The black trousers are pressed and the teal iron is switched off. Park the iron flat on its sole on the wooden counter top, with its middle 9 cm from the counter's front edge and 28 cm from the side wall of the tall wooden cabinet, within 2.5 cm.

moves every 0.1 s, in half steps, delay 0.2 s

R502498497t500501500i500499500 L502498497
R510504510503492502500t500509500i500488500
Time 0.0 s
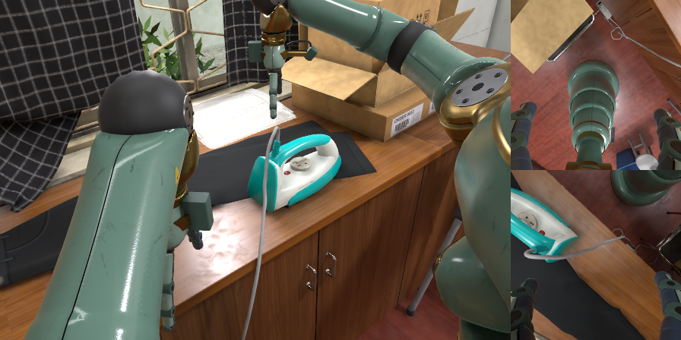C533 R506570408500600500485500401083t500451596i500549597e563553414 L479575317500600500515500599083t500550596i500451597e484554259

R523516530507480507500t500511502i500491503
R531522543510472510500t500519503i500471502
R534522545512468511500t500501499i500498499
R534522545512468511500t500497498i500505497 L501500498
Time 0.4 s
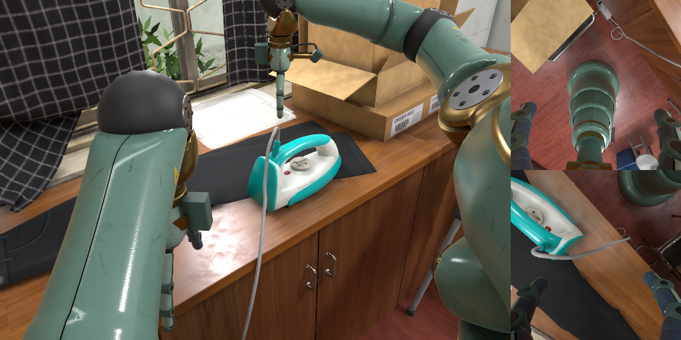C533 R509573415496600504498504400062t500463598i500536600e573545413 L479575317500600500515500599083t500550596i500451597e484554258

R533524547512468511500t500495498i500509497
R532524546512468511500t500502500i500498499
R532524546513470509500t500520499i500470495
R530524545513470509500t500501499i500501499
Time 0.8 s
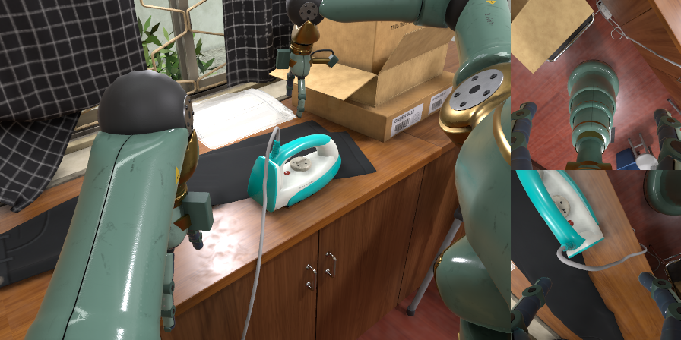C533 R516579426486598511522514403064t500462597i500537597e585536409 L479575318500600500515500599083t500550596i500451597e484554259

R528528544512468511500
R524542546512468511500
R520558548512470511500t500496500i500507500
R514564546512472511500
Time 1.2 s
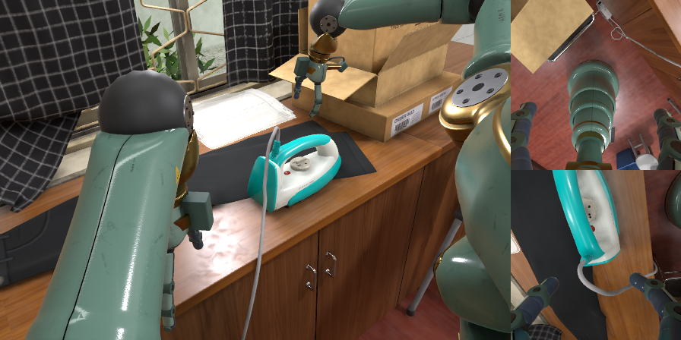C533 R522587436475596515542525413060t500464596i500535597e591535406 L479575318500600500515500599083t500550596i500451597e484554259

R509562540512474508500
R505544525508482506500
R503516507
hold
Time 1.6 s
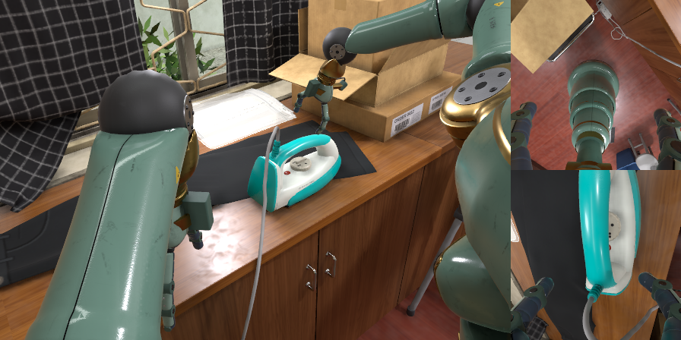C533 R524599445467593517555533423064t500462597i500537597e590538407 L479575318500600500515500599083t500550596i500451597e484554259

R502498497
hold
R494514501
R484540506500502500500
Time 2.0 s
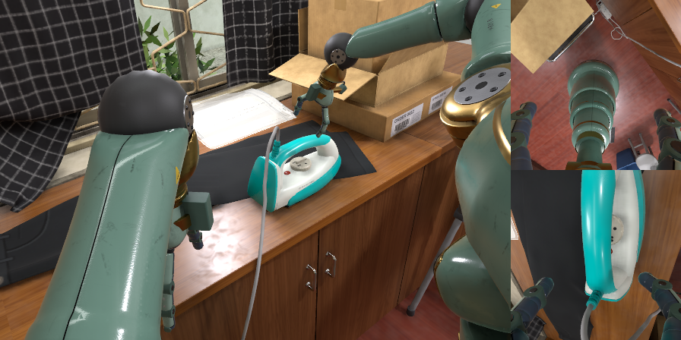C533 R524600445466592517556535424064t500462597i500537597e590539408 L479575317500600500515500599083t500550596i500451597e484554259

R480554508
R480556508
R483550508
R487542505
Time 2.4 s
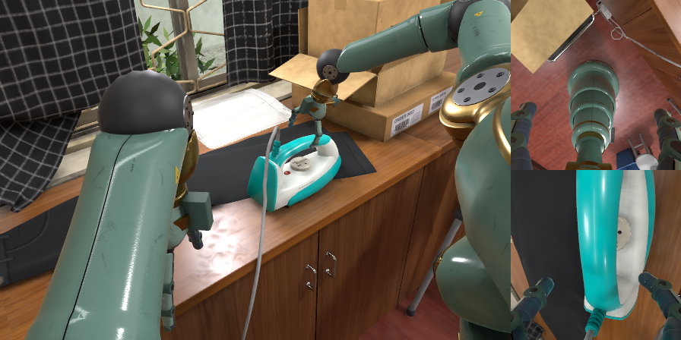C533 R519611448466593517555534424064t500462597i500537597e583543411 L479575318500600500515500599083t500550596i500451597e484554259

R492528502
hold
hold
hold
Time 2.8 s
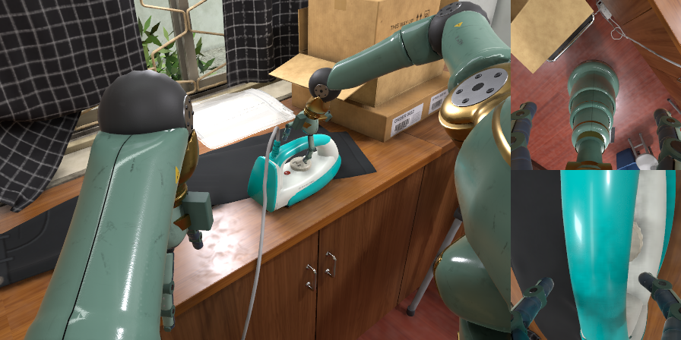C533 R517618449466592517555534424064t500462597i500537597e579547412 L479575318500600500515500599083t500550596i500451597e484554259

hold
hold
R502496497
hold
R502496497
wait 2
Rt500506500i500496500
hold
Ri500496500
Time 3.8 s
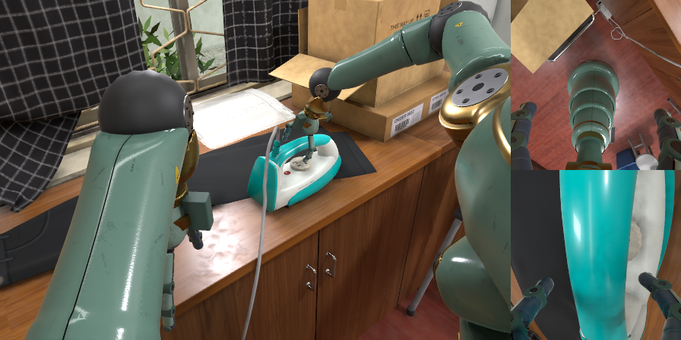C533 R517617449466592517555534424062t500464597i500536597e580547412 L479575318500600500515500599083t500550596i500451597e484554259

Ri500496500
Ri500496500
Rt500501500i500496500
Rt500502500i500495500
Rt500503500i500495500
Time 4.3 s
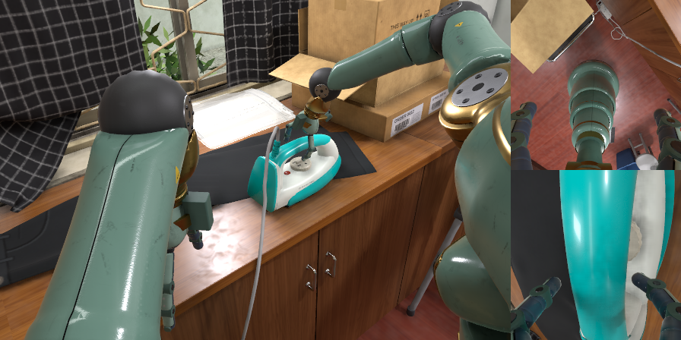C533 R517617449466592517555534424052t500468597i500531597e580547412 L479575318500600500515500599083t500550596i500451597e484554259

Rt500503500i500495500
Rt500503500i500495500
Rt500503500i500495500
Rt500505500i500495500
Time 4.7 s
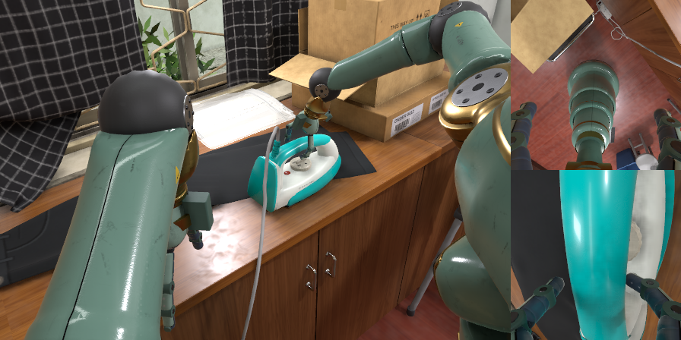C533 R517617449466592517555534424044t500471597i500526597e580547412 L479575318500600500515500599083t500550596i500451597e484554259

Rt500505500i500495500
Rt500505500i500495500
Rt500505500i500494500
Rt500505500i500494500
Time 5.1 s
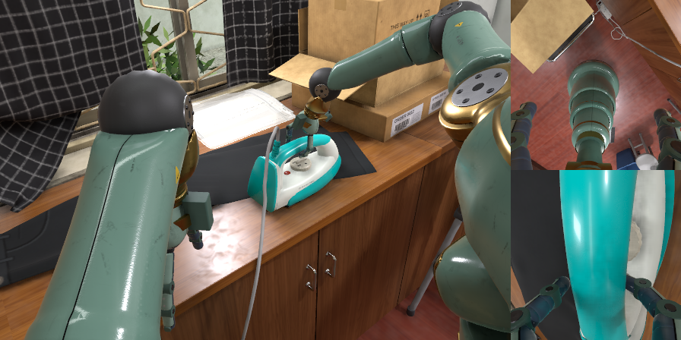C533 R517617449466592517555534424032t500477597i500520597e580547412 L479575318500600500515500599083t500550596i500451597e484554259

Rt500505500i500496500
Rt500505500i500500499
hold
Rt500514495i500477490
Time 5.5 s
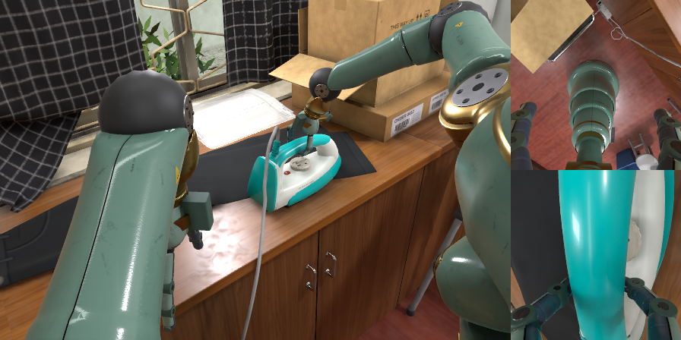C533 R517617449466592517555534424024t500483597i500518597e580547412 L479575318500600500515500599083t500550596i500451597e484554259

Rt500521489i500466480
Rt500516493i500472486
Rt500515493i500473486
R501496498i500473485
R501500498t500515493i500472484
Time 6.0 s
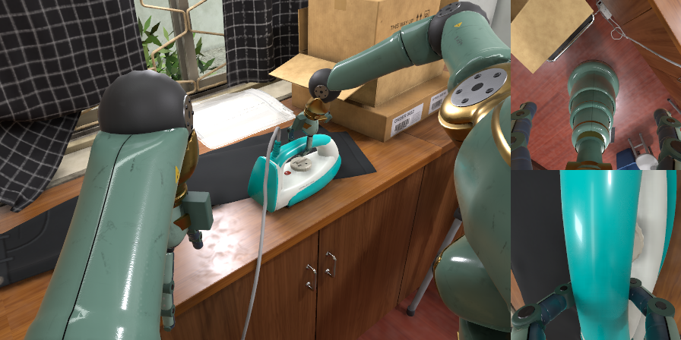C533 R517618449466592517555534424015t500487595i500513596e579547412 L479575318500600500515500599083t500550596i500451597e484554258

R499504497t500516492i500472483
R498502499t500516492i500473483
R500500500t500516492i500475485
R501498498t500516492
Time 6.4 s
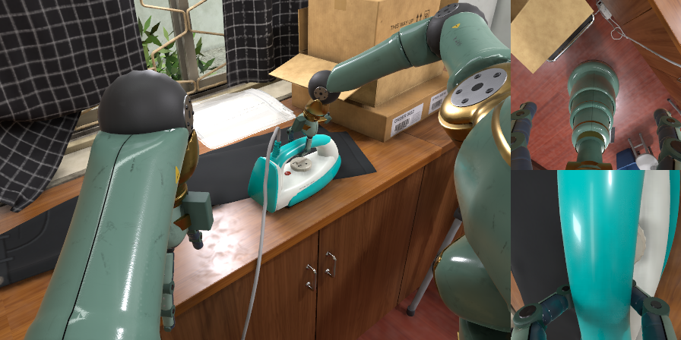C533 R517619449466592517555534424006t500490594i500507594e578548413 L479575318500600500515500599083t500550596i500451597e484554258

Rt500516492i500476485
Rt500516491i500476484
Rt500517491i500475484
Rt500517490i500475482
Rt500518490i500474482
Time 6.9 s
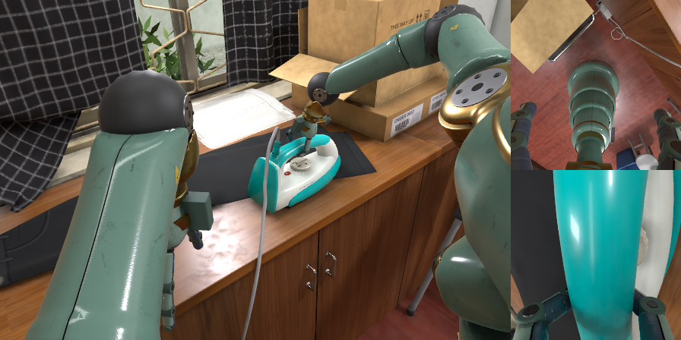C533 R517620449466592517555535424001t500493593i500505593e578548413 L479575318500600500515500599083t500550596i500451597e484554258

Rt500518489i500473481
R502494497
R503492495t500519488i500472479
hold
Rt500520487i500472478
Rt500521485i500470475
Rt500524481i500467469
Ri500467468
R502482497i500468469
R501466496i500468471
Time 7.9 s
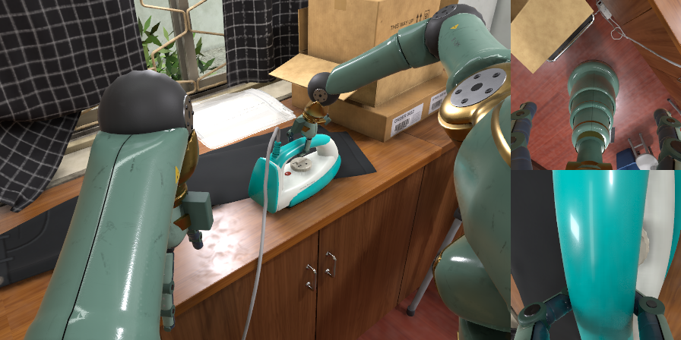C533 R517620449466592518555535424000t500494593i500504592e578548413 L479575318500600500515500599083t500550596i500451597e484554258

R499452487
R496444473
R496440463
R494448462
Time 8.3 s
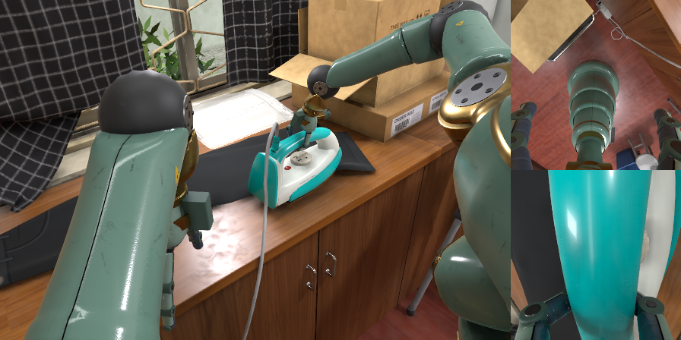C533 R516613447466592518555535424000t500495592i500504592e582544411 L479575318500600500515500599083t500550596i500451597e484554258

R496466473
R499484487
hold
hold
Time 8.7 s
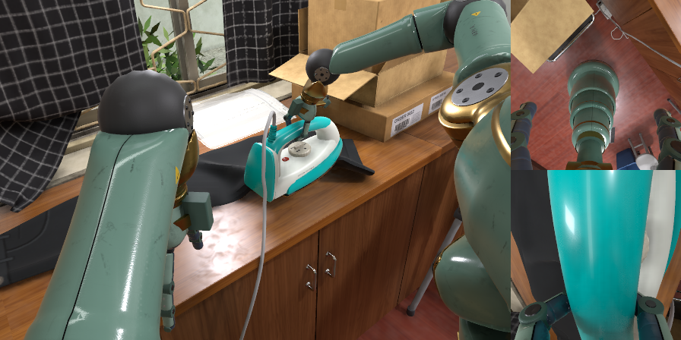C533 R515605441466592518555535424000t500495592i500503592e584542410 L479575317500600500515500599083t500550596i500451597e484554258

hold
R503492495
hold
hold
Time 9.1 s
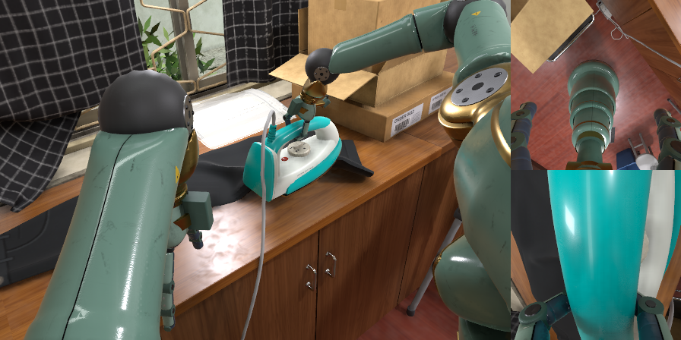C533 R514605441466592517555535424000t500495592i500503592e584542410 L479575318500600500515500599083t500550596i500451597e484554258

hold
hold
hold
R503490495 L503500499502502501500t500499500i500501500
R501482488i500469473 L510514514512508508500t500490500i500512500e500496500
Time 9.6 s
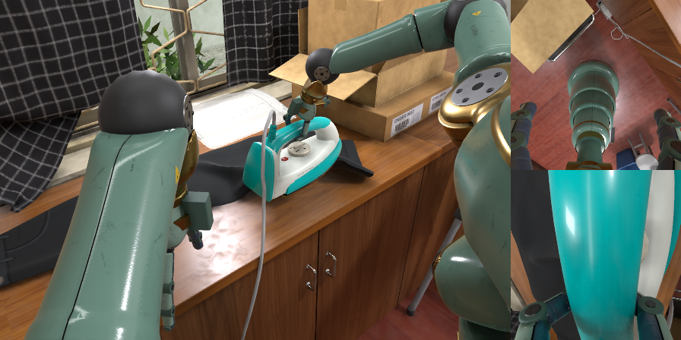C533 R515605441466592517555535424000t500495592i500503592e584542410 L479575318500600500515500599083t500550596i500451597e484554258

R498472479 L516528530521514515500t500489502i500508503e501490496
R498468474e503504499 L517532536525516517500t500482503i500528502e501496496
R496468473 L518534537525518517500t500499499i500502499e500512500
R495466472 L518534537525518517500i500496497
